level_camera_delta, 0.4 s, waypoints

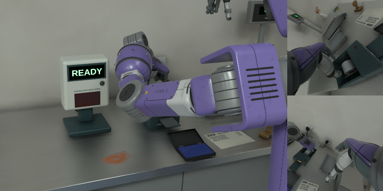R 257 205 1239, 0 100 0, -37 0 93, 96, tips 15 -12 123, 21 106 124, 4 106 125, -13 107 122. L 62 502 1311, -13 95 29, -91 1 -42, 30, tips 15 -15 124, 15 -77 125, 6 -43 71, -10 -41 63. Camera 628, 1 38 92, 100 -4 0

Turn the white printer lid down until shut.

R500500500 L494407510506478494485t500488500i501512500m500500503r500500502
